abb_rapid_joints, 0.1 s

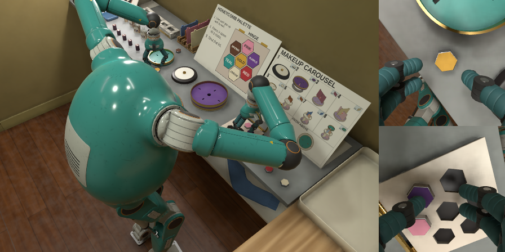R joints 70 54 -51 113 80 -98 -92, 415 -158 842, -10 3 -99, -94 32 10, 36, tips 0 -26 145, 12 26 147, -12 26 147. L joints 56 107 -59 120 -86 65 -1, 352 436 852, -2 1 -100, 84 -54 -2, 42, tips 0 30 145, 12 -29 147, -12 -29 146. Torso joints 442. Base. Camera -300 -773 1850, 39 56 -73, 81 -58 -1
T_ROB_R: MoveAbsJ [70.4,54.4,-51.4,112.9,79.8,-98.0,-92.2], vmax, fine, tool0;
T_ROB_R: g_MoveTo 35.6;
T_ROB_R: Set_thumb [0.0,-26.4,145.1];
T_ROB_R: Set_index [11.5,26.1,146.6];
T_ROB_R: Set_middle [-11.5,26.5,146.7];
T_ROB_L: MoveAbsJ [56.1,106.6,-59.0,119.7,-85.8,65.0,-1.0], vmax, fine, tool0;
T_ROB_L: g_MoveTo 41.8;
T_ROB_L: Set_thumb [0.0,30.1,145.3];
T_ROB_L: Set_index [11.5,-28.6,146.7];
T_ROB_L: Set_middle [-11.5,-29.1,146.5];
Set_torso [441.6];
Set_base [0.0,0.0,0.0];

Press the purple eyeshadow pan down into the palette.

T_ROB_R: MoveAbsJ [70.2,54.3,-51.6,112.5,79.9,-97.8,-92.6], vmax, fine, tool0;
T_ROB_R: g_MoveTo 37.6;
T_ROB_R: Set_thumb [0.0,-28.0,145.8];
T_ROB_R: Set_index [11.5,25.7,146.5];
T_ROB_R: Set_middle [-11.5,26.1,146.7];
T_ROB_L: MoveAbsJ [55.4,103.9,-59.3,118.7,-88.3,64.6,1.1], vmax, fine, tool0;
T_ROB_L: g_MoveTo 42.0;
T_ROB_L: Set_thumb [0.0,30.4,145.1];
T_ROB_L: Set_index [11.5,-28.7,146.7];
T_ROB_L: Set_middle [-11.5,-29.2,146.4];
